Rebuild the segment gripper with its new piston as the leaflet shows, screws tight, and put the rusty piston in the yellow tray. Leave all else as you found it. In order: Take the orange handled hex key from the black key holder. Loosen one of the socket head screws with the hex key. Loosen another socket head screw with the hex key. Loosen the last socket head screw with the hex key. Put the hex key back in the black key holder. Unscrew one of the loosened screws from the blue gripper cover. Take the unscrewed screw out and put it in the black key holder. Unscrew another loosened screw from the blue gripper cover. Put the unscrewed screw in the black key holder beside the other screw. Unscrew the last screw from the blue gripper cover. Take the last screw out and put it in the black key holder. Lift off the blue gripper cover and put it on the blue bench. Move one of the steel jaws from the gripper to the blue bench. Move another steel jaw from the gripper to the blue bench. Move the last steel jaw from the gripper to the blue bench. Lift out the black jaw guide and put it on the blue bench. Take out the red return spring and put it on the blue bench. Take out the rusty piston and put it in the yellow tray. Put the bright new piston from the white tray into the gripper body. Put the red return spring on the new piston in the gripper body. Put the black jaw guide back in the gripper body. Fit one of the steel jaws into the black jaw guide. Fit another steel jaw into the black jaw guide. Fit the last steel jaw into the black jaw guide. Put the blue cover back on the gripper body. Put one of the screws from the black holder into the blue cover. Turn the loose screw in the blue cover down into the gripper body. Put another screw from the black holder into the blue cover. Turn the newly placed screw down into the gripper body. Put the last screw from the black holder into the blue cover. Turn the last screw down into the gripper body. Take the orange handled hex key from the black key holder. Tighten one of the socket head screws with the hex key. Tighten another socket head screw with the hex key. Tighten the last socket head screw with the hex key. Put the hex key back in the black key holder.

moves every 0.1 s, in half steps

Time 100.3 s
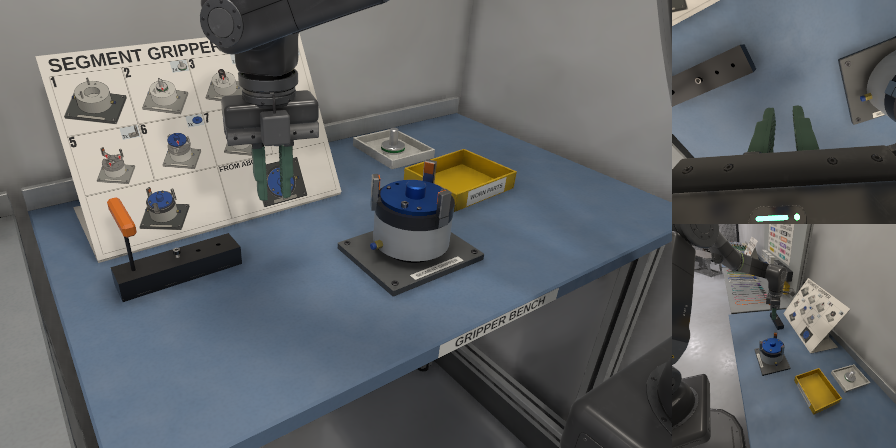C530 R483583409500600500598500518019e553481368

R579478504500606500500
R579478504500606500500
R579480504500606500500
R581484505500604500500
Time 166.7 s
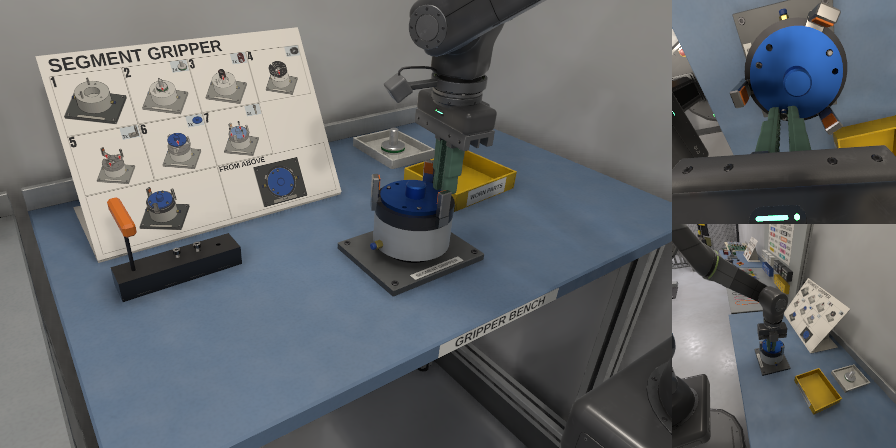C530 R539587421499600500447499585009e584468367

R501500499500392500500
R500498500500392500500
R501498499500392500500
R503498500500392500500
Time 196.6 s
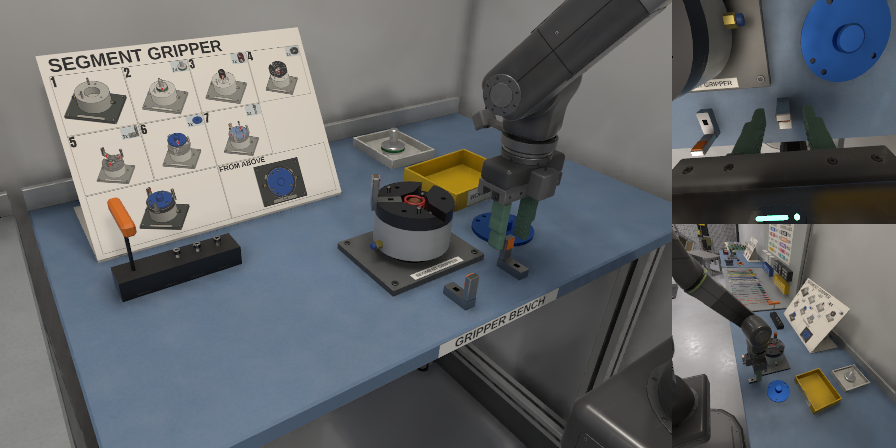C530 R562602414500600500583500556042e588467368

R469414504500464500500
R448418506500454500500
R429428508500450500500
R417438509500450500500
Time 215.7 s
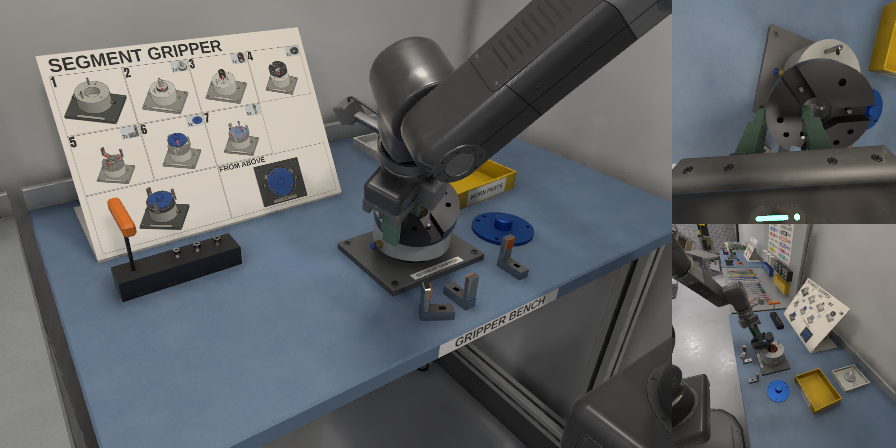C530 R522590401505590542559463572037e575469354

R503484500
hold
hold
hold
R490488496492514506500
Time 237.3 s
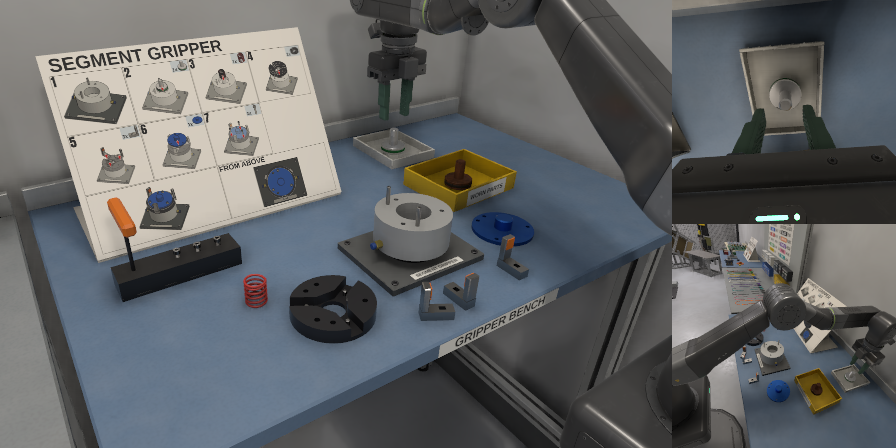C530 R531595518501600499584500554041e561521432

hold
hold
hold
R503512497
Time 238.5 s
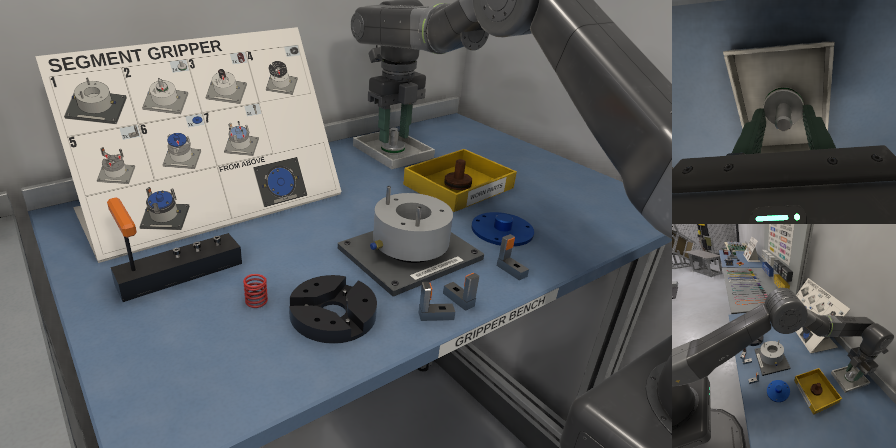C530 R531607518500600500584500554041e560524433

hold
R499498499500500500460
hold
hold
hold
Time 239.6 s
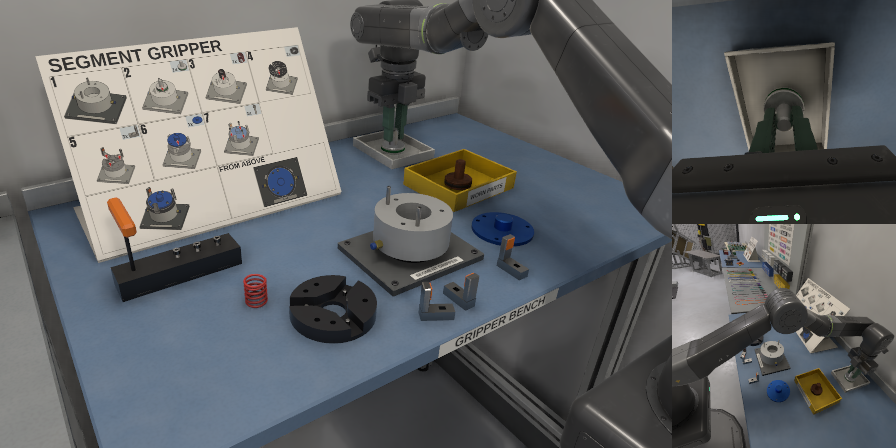C530 R531607518500600500584500554017e560524434

R501454496
R500448497
R499456499
R497472500
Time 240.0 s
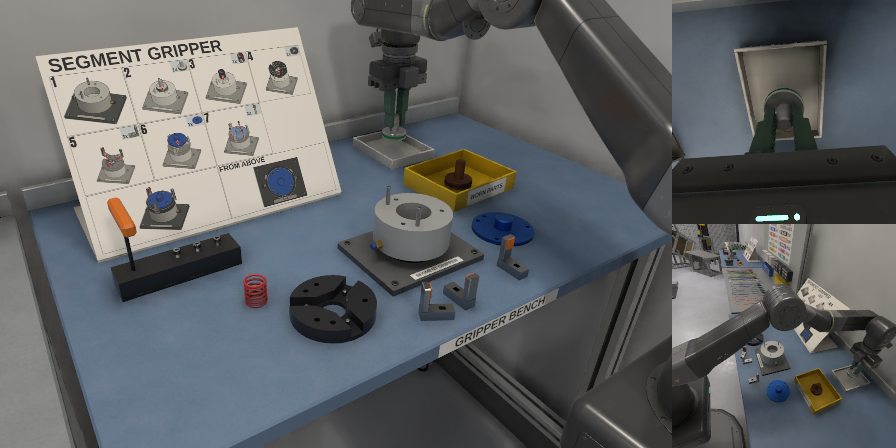C530 R531598518500600500584500554017e561521432

hold
hold
R502478486
R503458467
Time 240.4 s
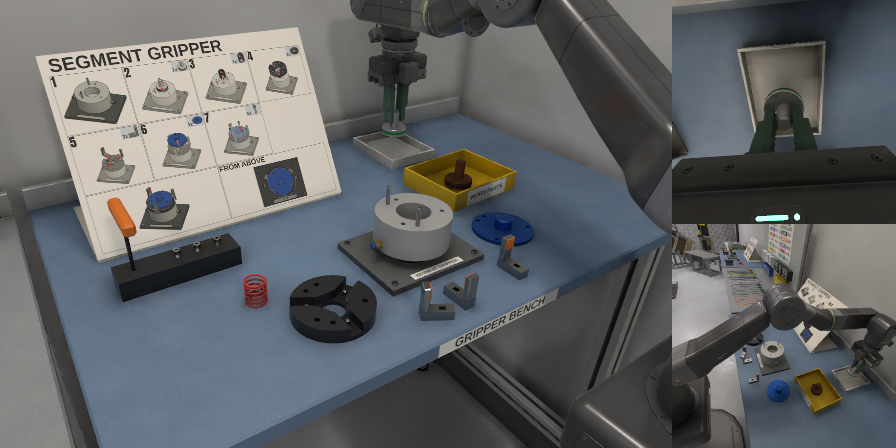C530 R531596517500600500584500554017e561519431

R501448438
R499454417
R497460404
R494464398
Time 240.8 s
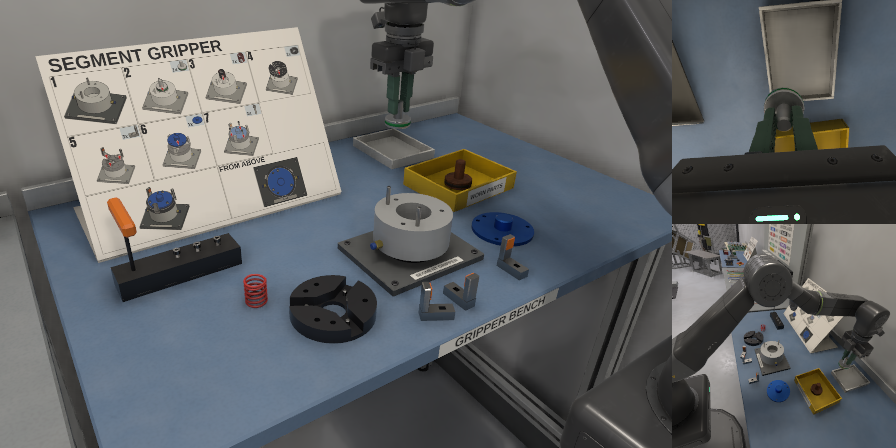C530 R531587504500600500584500554017e564502418

R494470395
R494472395
R497476395
R499478397
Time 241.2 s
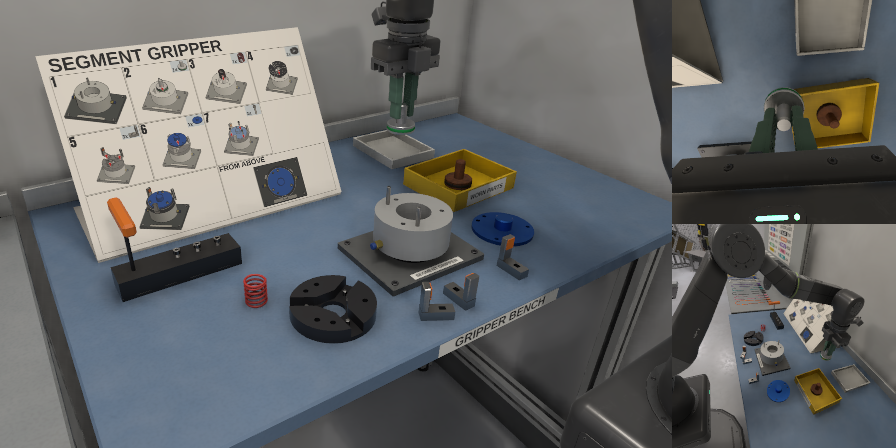C530 R530581479500600500584500554017e568487402

R497482395
R499486394
R499488394
R499488397
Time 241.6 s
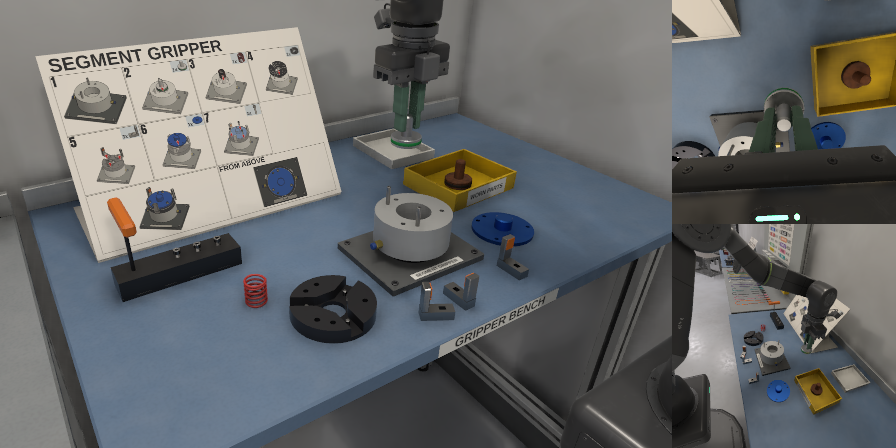C530 R529579457500600500584500554017e572477387

R500492395
R500498392
R500504392
R500510398
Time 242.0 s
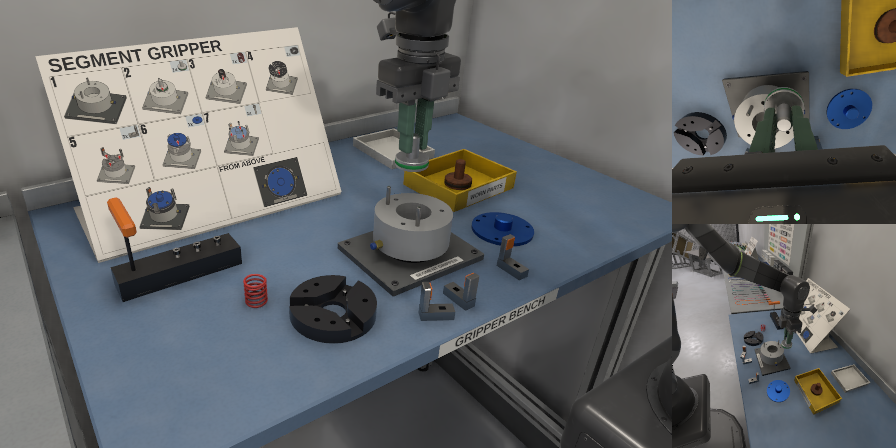C530 R529578437500600500584500554017e578471373

R499520417
R497528439
R498532468
R501528487
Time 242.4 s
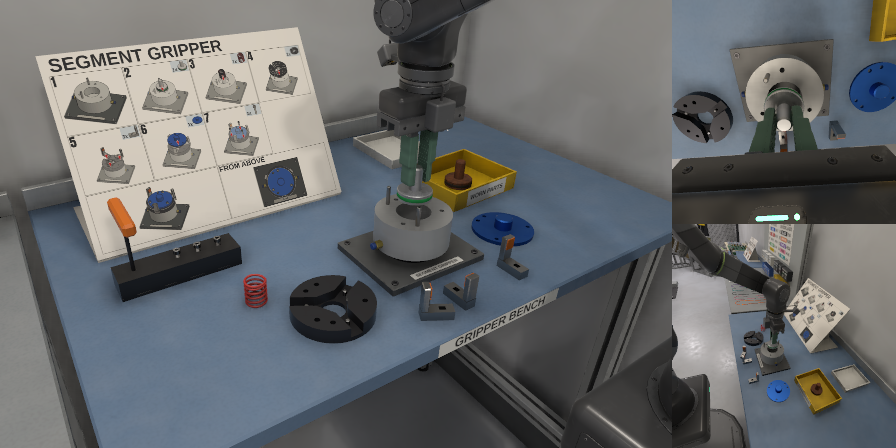C530 R528584421500600500584500554017e579469368

R501516499
hold
hold
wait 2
R503498500
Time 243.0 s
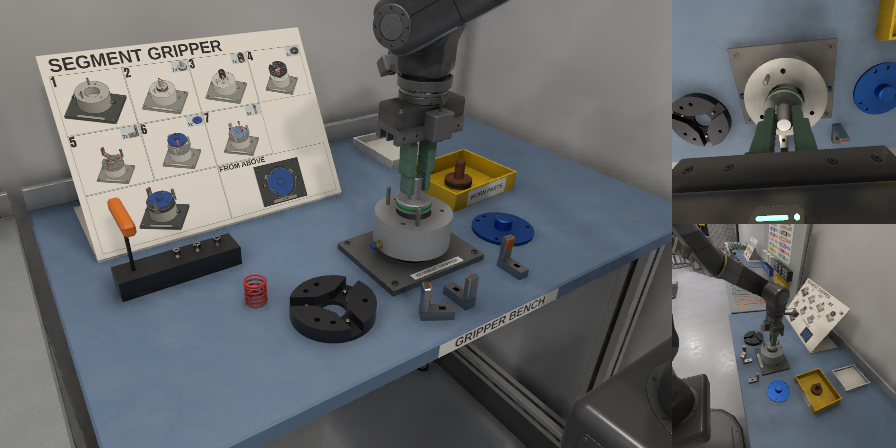C530 R528587420500600500584500554017e578470369

R504498501
hold
hold
hold
R501502499
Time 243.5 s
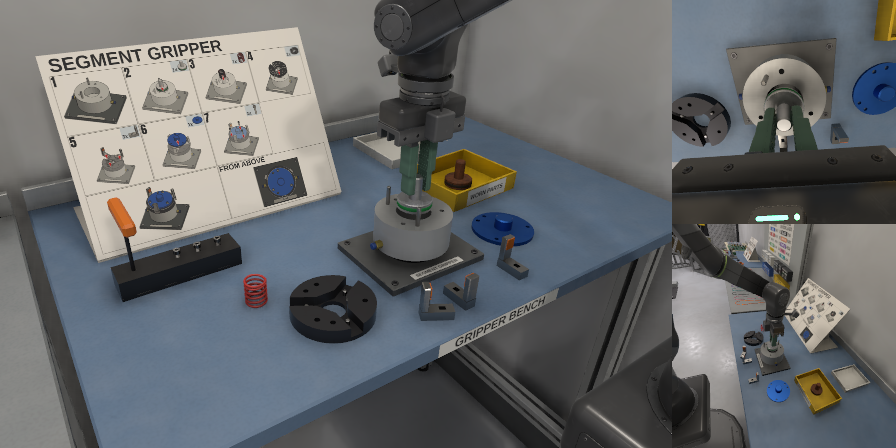C530 R529587421500600500584500554017e578470369

R503506500
R503506500
R503506500500494500500
R501508499500462500500
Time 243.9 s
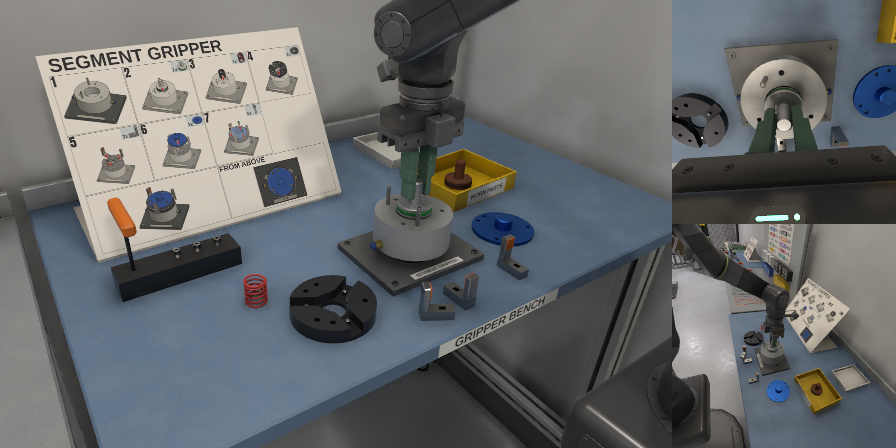C530 R529589421500600500582500558017e577470369

R501508499500434500500
R501504499501448501500
hold
hold
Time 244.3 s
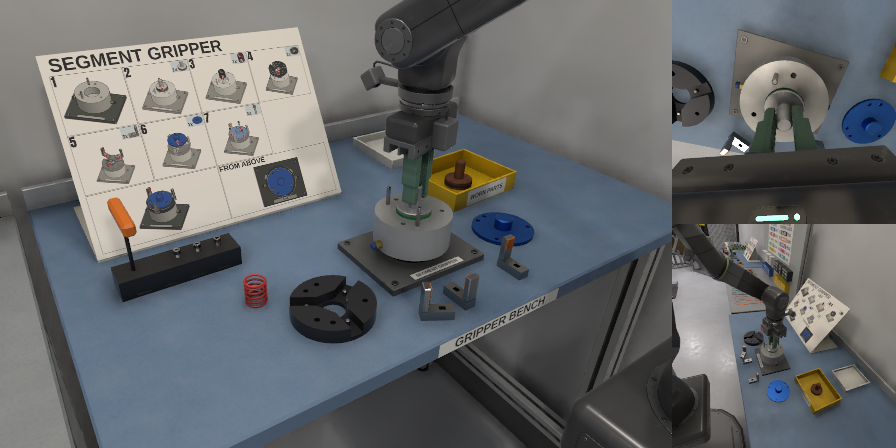C530 R529590421500600501561500579017e576471370

hold
R500508500
R500518500
R501522499
R501518499
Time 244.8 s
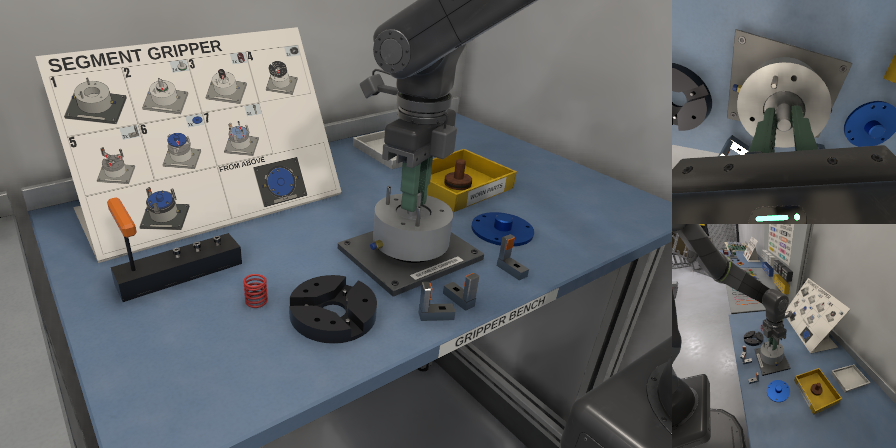C530 R529594421500600500561500579017e574472371

R501516499
R501512499
R501506499
hold
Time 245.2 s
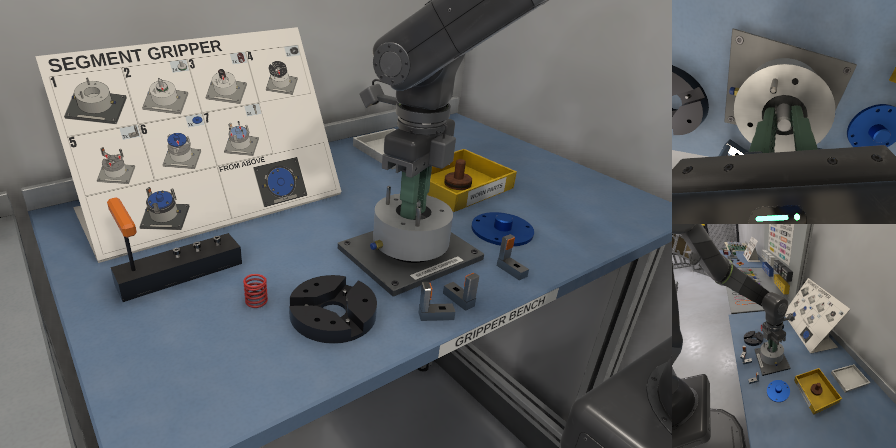C530 R529597421500600500561500579017e573472372

hold
R501502499500500500514
R501502499500500500505
hold
hold
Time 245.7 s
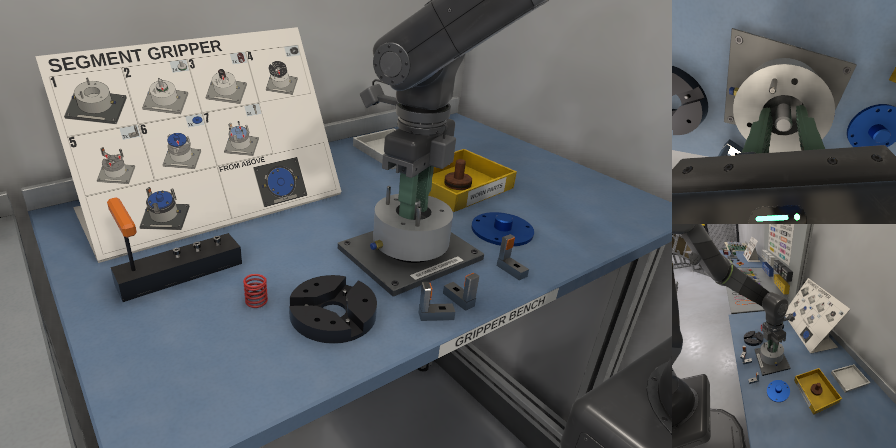C530 R529597421500600500561500579022e573472372

R501490499
R501468499
R500452497
R496448496500502500500
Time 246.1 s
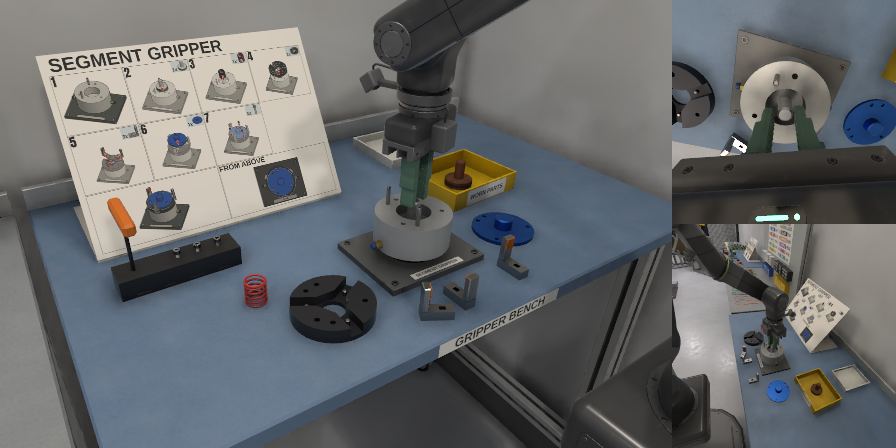C530 R528591421500600500561500579022e576471370

R480456486500506500500
R455466474500510500500
R433478464500512500500
R418486456500514500500
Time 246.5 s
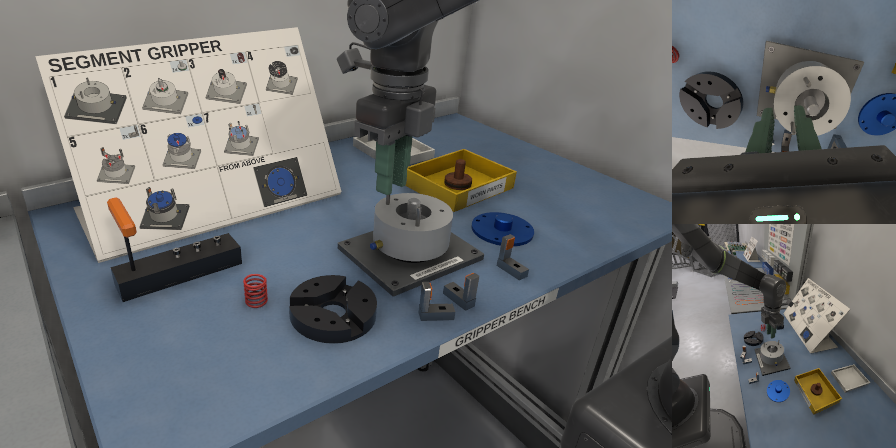C530 R520584416500600501566500575022e576470366

R411492451500514500500
R410498450499514501500
R410508450499516501500
R410514450499516501500
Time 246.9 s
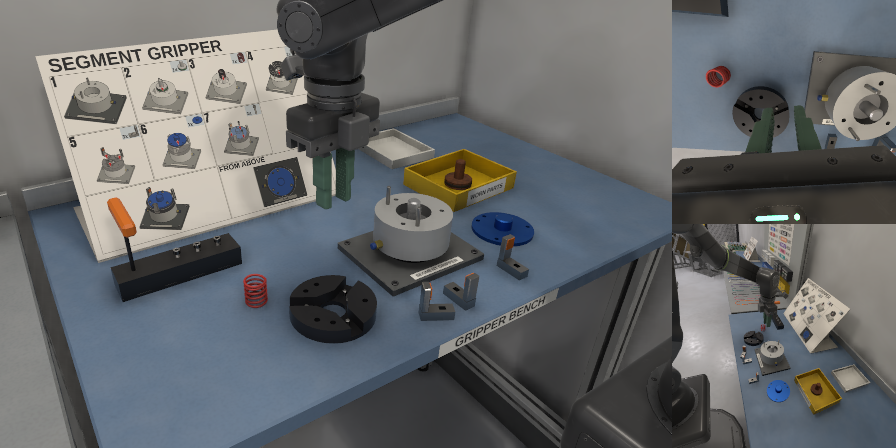C530 R497584404500600500575499566022e565474364

R411520451499516501500
R417524454499514501500
R425532457500514500500
R435542464500514500500
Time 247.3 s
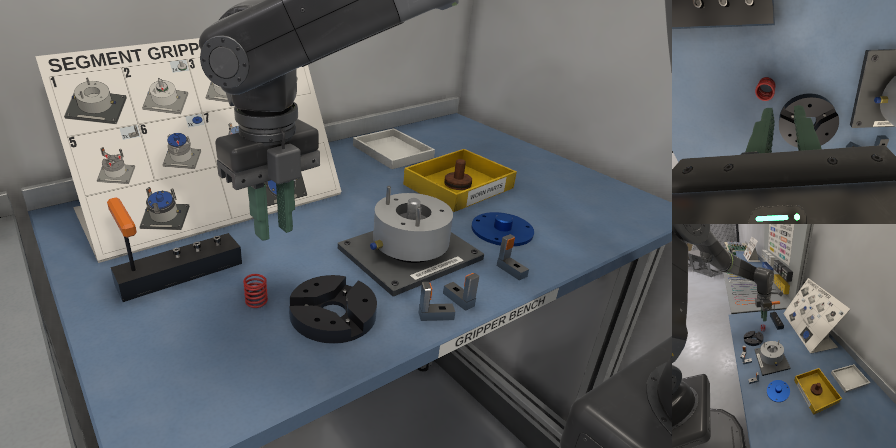C530 R480590394501600500582499557022e552480362

R453544474500510503500
R477540489500506503500
R494526497
R501512501
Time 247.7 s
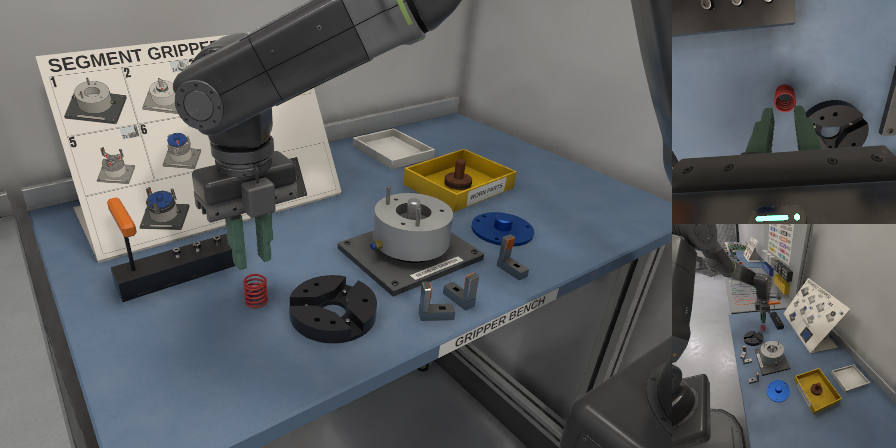C530 R475598392500600500584499554022e544486361

hold
R503498500
hold
R501498499500500500519
hold
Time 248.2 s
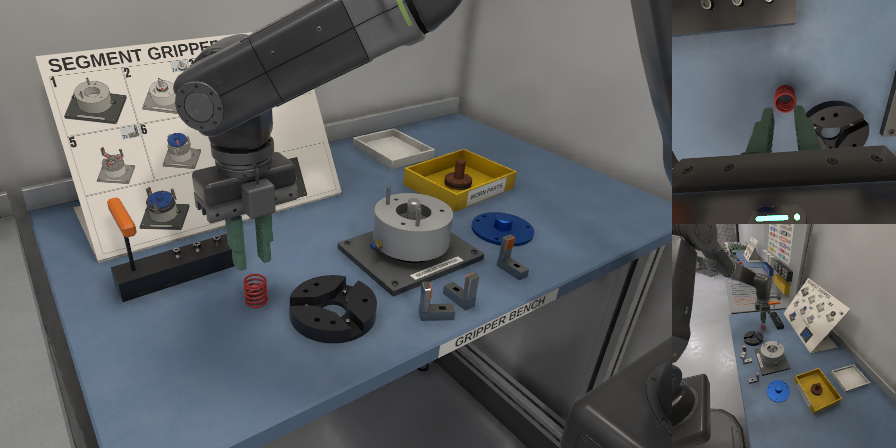C530 R474598392500600500584500554022e544486362

hold
hold
hold
hold
R503508500
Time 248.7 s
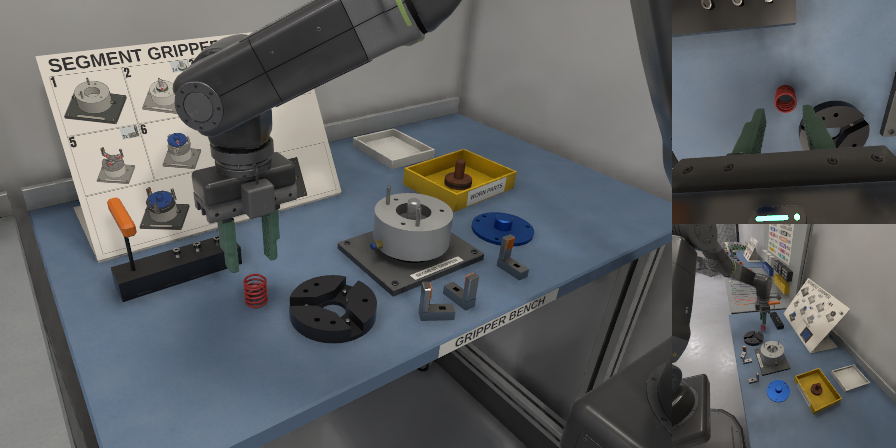C530 R474598392500600500584500554041e544486362

R504522501
R503534503
R503540503
R503536500
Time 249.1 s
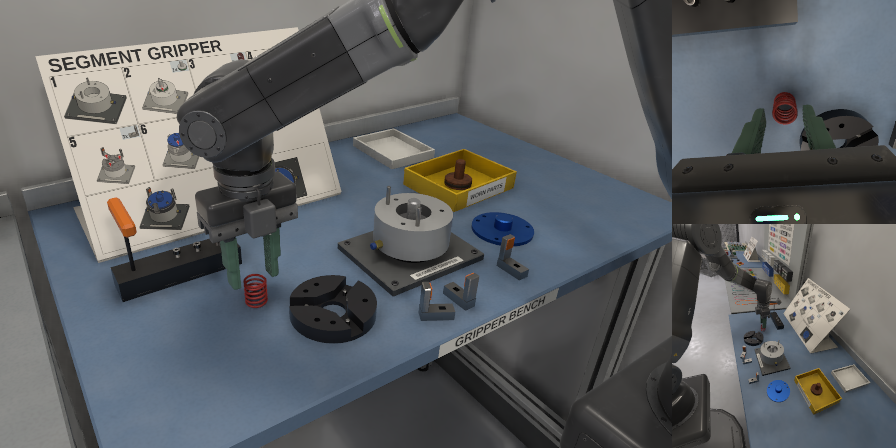C530 R475606392500600500584500554041e540488362

R503528500
R503518500
hold
hold
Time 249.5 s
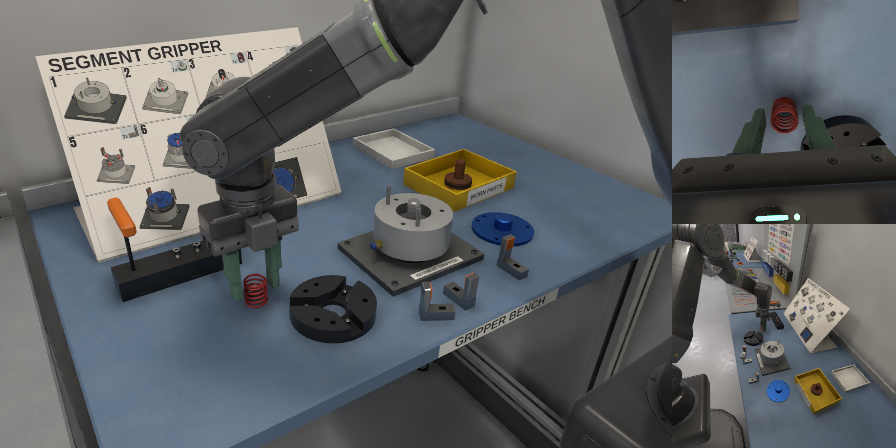C530 R475609392500600500584500554041e538490363

R501498499
hold
R501498499500500500460
R503498500
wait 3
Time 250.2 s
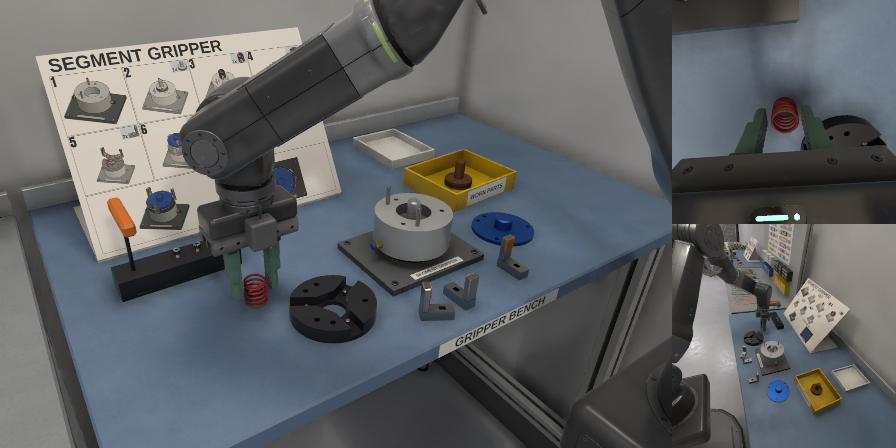C530 R475610392500600500584500554038e538490363

hold
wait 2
R501486499
R500466500
R501454501
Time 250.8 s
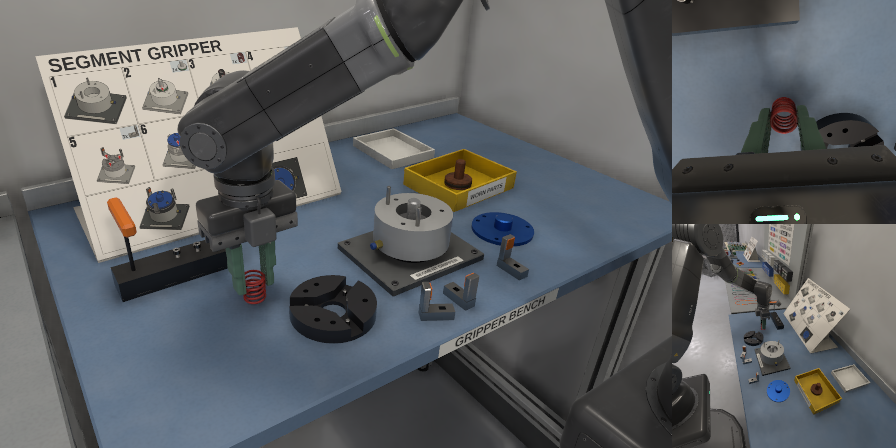C530 R474607392500600500584500554028e540489363

R503454500
R504466498
R503482500
hold
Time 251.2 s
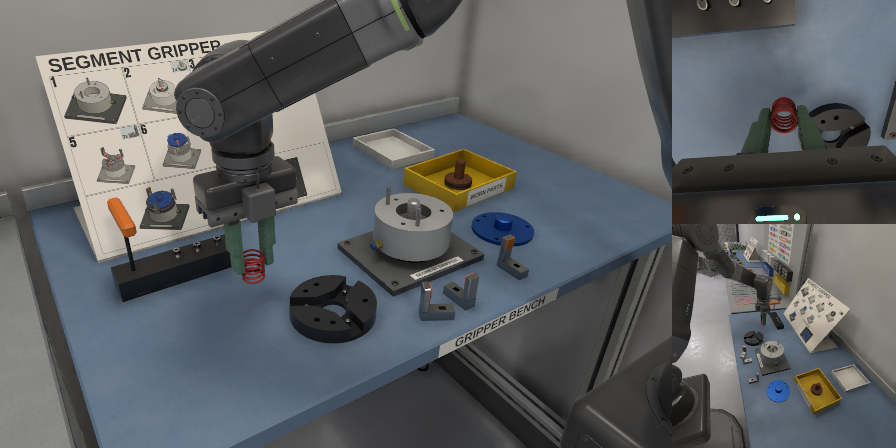C530 R475600392500600500584500554028e543486362

hold
hold
R513476504
R527454512
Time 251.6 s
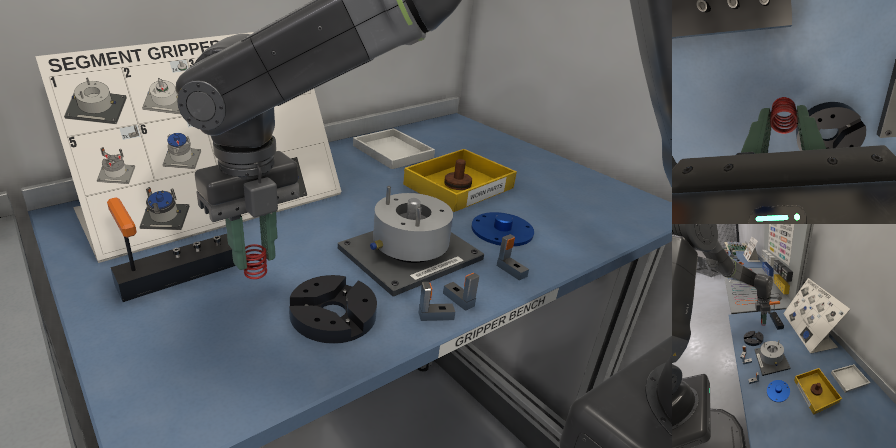C530 R476597393500600500584499554028e544486362

R552442524
R573444533
R585450542
R587458544500500500500
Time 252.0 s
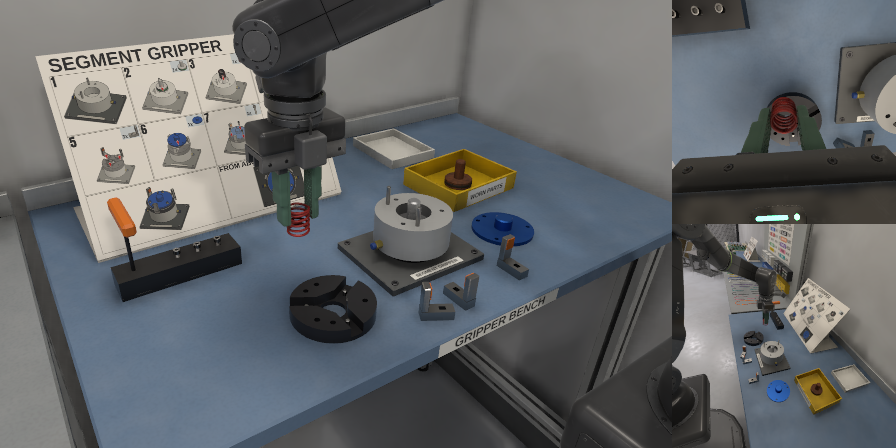C530 R491586401500600500584500554028e557477363

R589464546
R588466547
R589470549
R592478548
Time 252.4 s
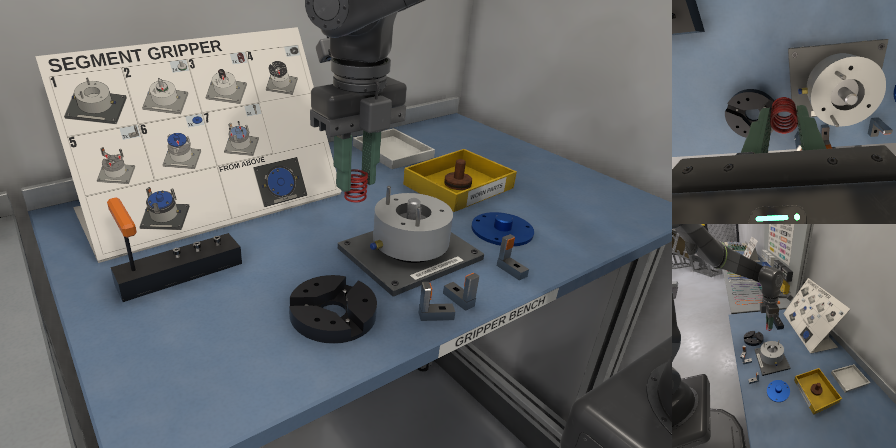C530 R510579411500600500584500554028e571471365

R593486547
R589494546
R572508538
R552522527
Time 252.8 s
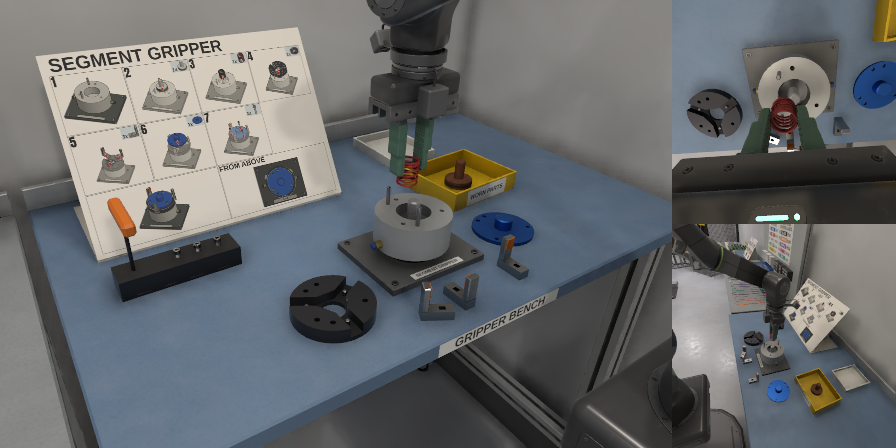C530 R527580420500600500584500554028e581469366

R527532512
R509530503
R501518499
R501506499
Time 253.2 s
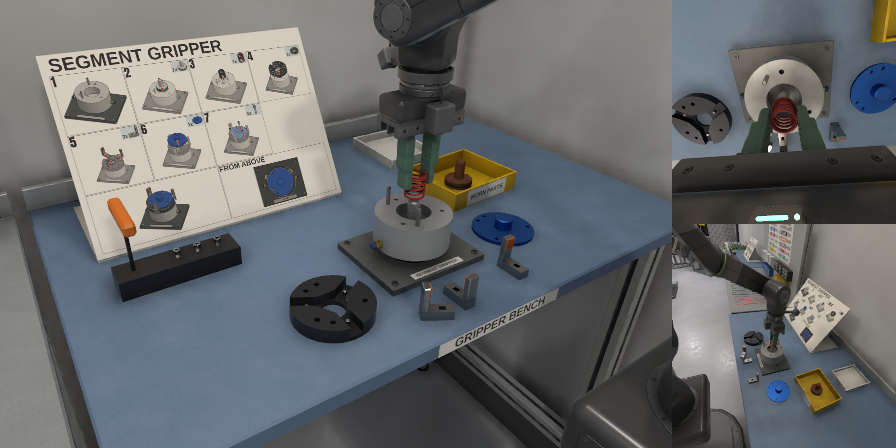C530 R529585421500600500584500554028e579470368

hold
hold
R501504499
R501510499
R501520499
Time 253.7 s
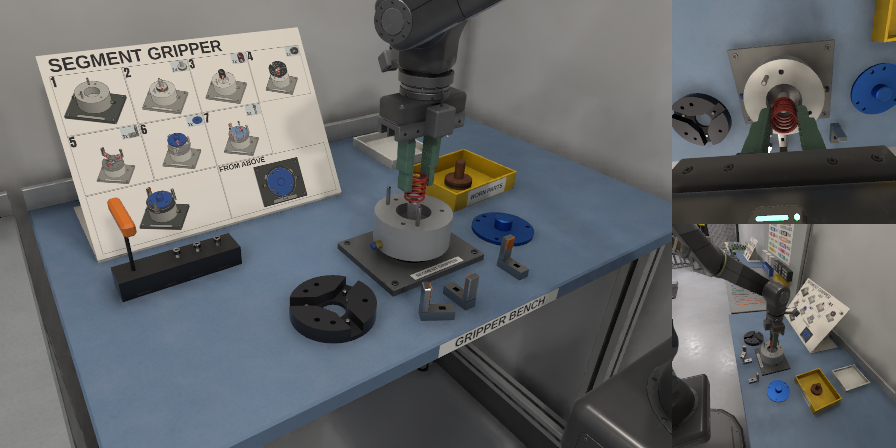C530 R529586421500600500584500554028e578470369

R503526500
R503528500
R503526500
R501522499
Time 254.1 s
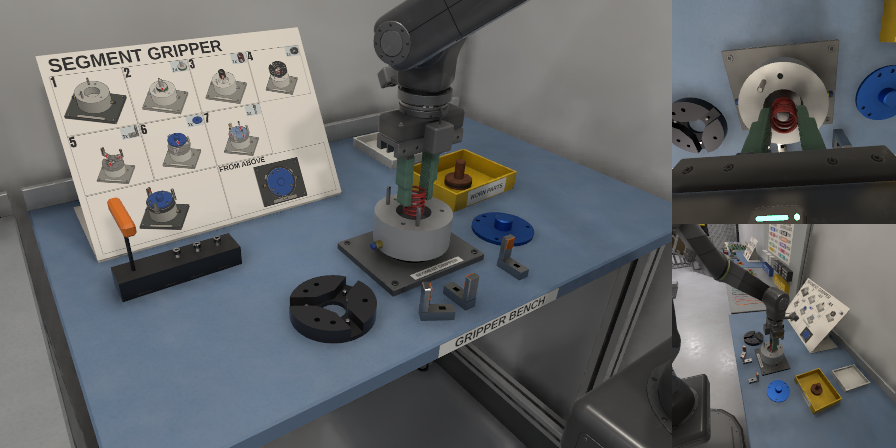C530 R529592421500600500584500554028e575471371

R501518499
R501510499
hold
hold
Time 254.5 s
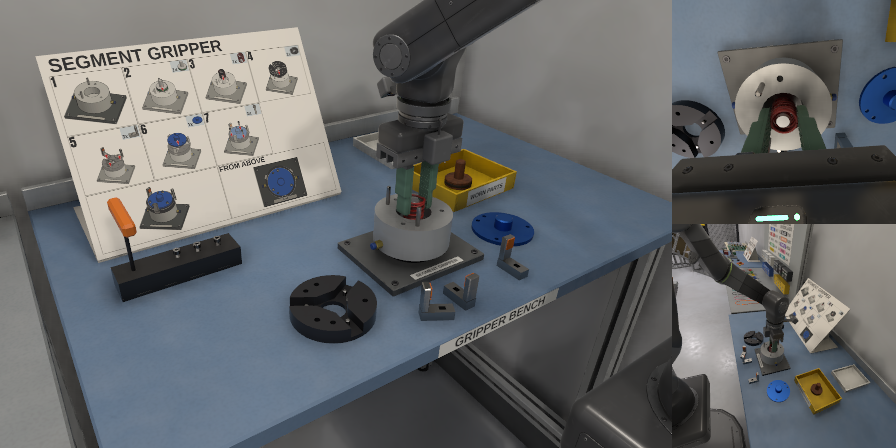C530 R529595421500600500584500554028e574472372

R503498500500500500540
R503500500500500500540
R500500500500500500540
R501498499500500500540
R501498499500500500540
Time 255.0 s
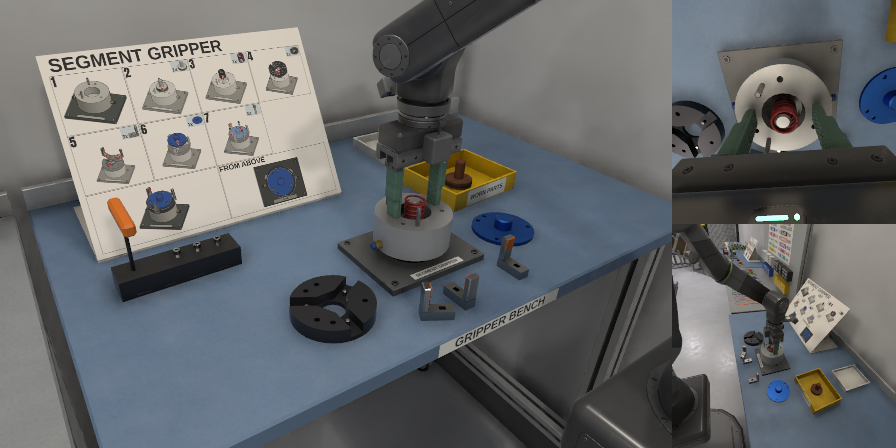C530 R529595421500600500584500554062e574472372

R501498499500500500540
R501500499500500500540
R503500500500500500523
hold
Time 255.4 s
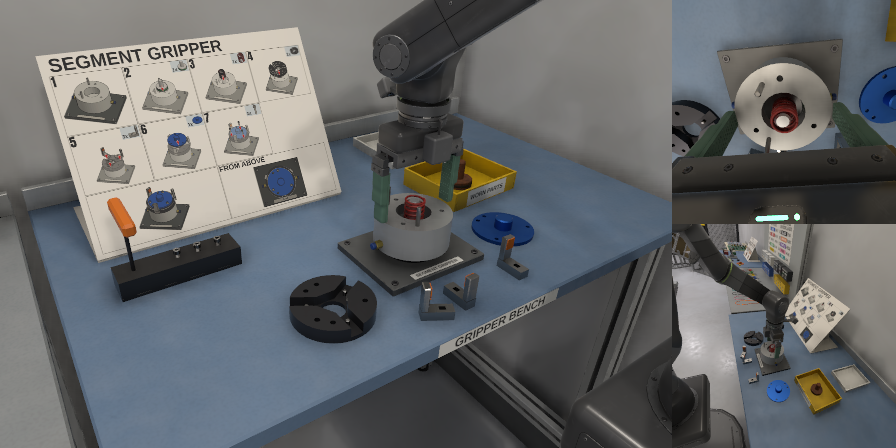C530 R529595421500600500584500554108e574472372

hold
R501494499
R501474499
R501454499
